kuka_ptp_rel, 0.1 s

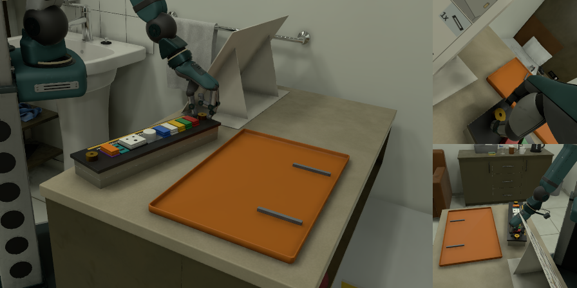R joints 48 17 132 -6 0, 381 -334 65, 0 0 -100, 67 -74 0, 14, tips 16 27 124, 15 66 125, 6 45 69. Torso joints 559. Base. Camera -97 -1274 475, 44 79 -43, 89 -46 6

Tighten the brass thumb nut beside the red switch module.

GRIP(14.6)
SET_thumb({thumb_x -6.7, thumb_y 2.0, thumb_z 0.0})
SET_index({index_x 5.8, index_y -1.5, index_z -0.1})
